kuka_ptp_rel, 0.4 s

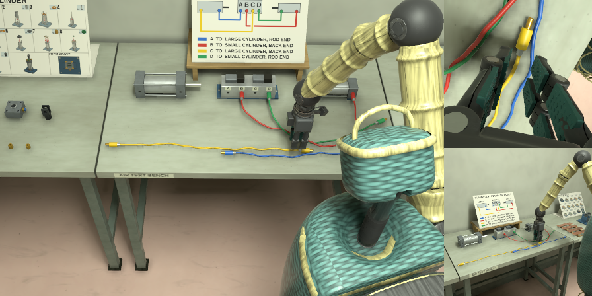R joints 148 0 13 123 -16 -27 133, 599 -120 64, 0 0 -100, -95 30 0, 27. Torso joints 587. Base. Camera -388 500 1476, 58 -20 -79, -32 -95 1

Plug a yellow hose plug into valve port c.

PTP_REL {A1 -3.93, A2 -1.89, A3 -1.04, A4 -0.47, A5 0.85, A6 3.99, A7 0.26}
